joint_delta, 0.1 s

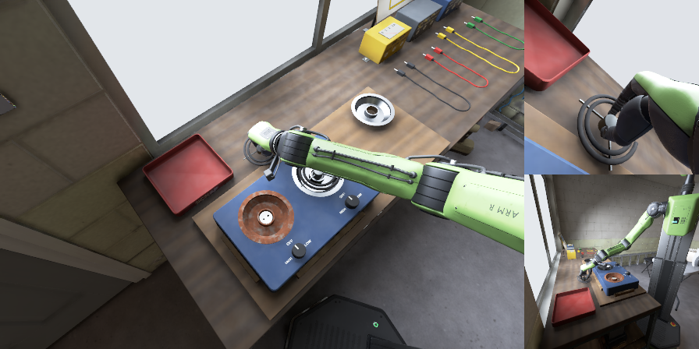R joints 3 36 80 -47 39, 509 -497 39, 11 -23 -97, 84 -50 21, 9, tips 16 30 124, 15 64 125, 7 45 63, -10 42 56. Torso joints 806. Base. Camera 364 -80 696, 15 -45 -88, -96 -30 -2

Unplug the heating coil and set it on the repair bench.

R500499498502499491t504534485i506469485m500500500r500499500 B500500500
